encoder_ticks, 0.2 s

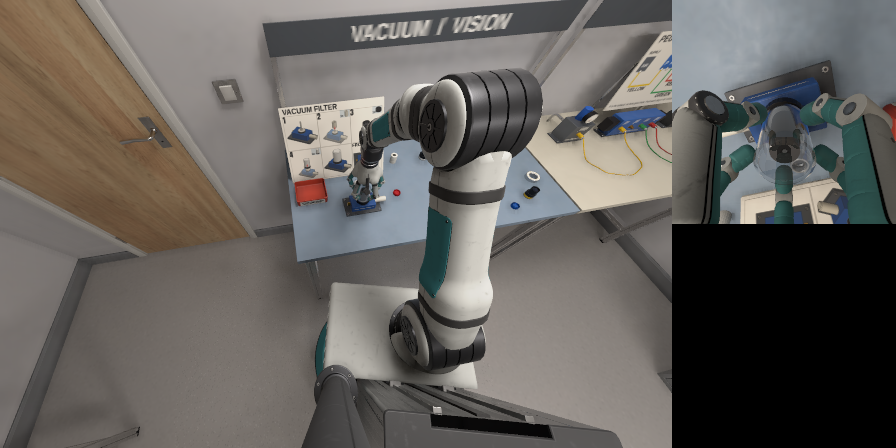R joints -14 28 108 0 44 -20, 556 125 100, 0 0 -100, 83 56 0, 57, tips 0 -37 145, 34 -11 145, 21 29 145, -21 29 145, -35 -11 145. Torso joints 706. Camera 9 193 785, 50 4 -87, 8 -100 0
1889,2368,3275,2048,2548,1818,57,0,-37,145,34,-11,145,21,29,145,-21,29,145,-35,-11,145,706

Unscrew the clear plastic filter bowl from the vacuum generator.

1889,2371,3276,2048,2544,1818,66,0,-41,147,39,-13,146,24,33,146,-24,33,146,-39,-13,146,706
